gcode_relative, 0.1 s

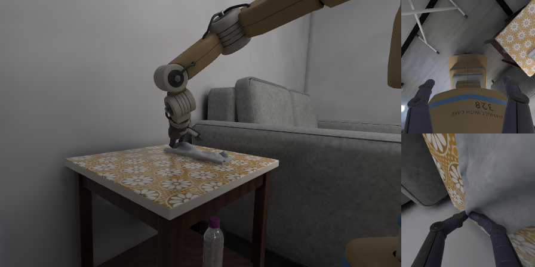R 389 -680 529, 0 -82 -57, 60 45 -66, 0, tips 0 -7 147, 0 9 147. L 284 -10 919, 0 0 -100, 0 -100 0, 126, tips 0 75 146, 0 -74 147. Camera 386 98 650, -9 -99 -11, -100 9 3

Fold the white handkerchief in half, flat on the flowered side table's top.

T1 G91 G1 X0.0 Y0.0 Z0.0 A0.0 B0.0 C0.0 S12.9
T1 M100 (thumb) 0.0 -2.1 0.2
T1 M100 (index) 0.0 1.6 0.2
